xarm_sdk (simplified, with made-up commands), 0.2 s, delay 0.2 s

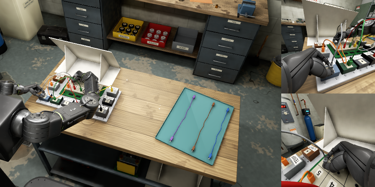R 642 -7 54, -22 69 -69, 94 34 3, 5, tips 12 28 104, 14 52 106, 6 38 53, -8 36 47, -19 36 42. L 462 103 55, 2 -73 -69, -100 0 -3, 5, tips 13 -28 105, 13 -53 106, 6 -38 52, -8 -36 47, -18 -35 43. Base. Camera -340 -719 1214, 65 17 -74, 30 -95 5
right.set_servo_cartesian([641.6, -6.9, 54.3, 177.4, -46.0, 111.7])
right.set_gripper_position(49)
right.move_thumb(11.9, 27.7, 104.1)
right.move_index(14.1, 52.2, 105.8)
right.move_middle(5.9, 37.8, 52.9)
right.move_ring(-8.5, 36.4, 47.1)
right.move_little(-18.8, 35.6, 42.3)
left.set_servo_cartesian([462.3, 103.4, 55.3, -177.2, -46.6, -92.0])
left.set_gripper_position(52)
left.move_thumb(12.6, -27.7, 104.7)
left.move_index(12.8, -52.9, 106.0)
left.move_middle(5.8, -37.5, 52.0)
left.move_ring(-8.4, -36.0, 47.0)
left.move_little(-18.5, -34.8, 42.9)
base.move(0.0, 0.0, 0.0)

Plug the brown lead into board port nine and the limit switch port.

right.set_servo_cartesian([641.6, -7.0, 54.0, 177.4, -46.0, 111.7])
right.set_gripper_position(147)
right.move_thumb(12.0, 21.2, 104.1)
right.move_index(13.1, 58.6, 104.8)
right.move_middle(4.9, 37.0, 60.6)
right.move_ring(-8.4, 35.1, 52.8)
right.move_little(-18.6, 33.9, 46.2)
left.set_servo_cartesian([462.3, 103.5, 55.1, -177.3, -46.6, -91.9])
left.set_gripper_position(143)
left.move_thumb(13.5, -20.5, 104.7)
left.move_index(12.9, -57.5, 105.7)
left.move_middle(4.8, -36.0, 60.0)
left.move_ring(-8.3, -34.1, 53.2)
left.move_little(-17.6, -33.4, 48.5)
base.move(0.0, 0.1, 0.0)
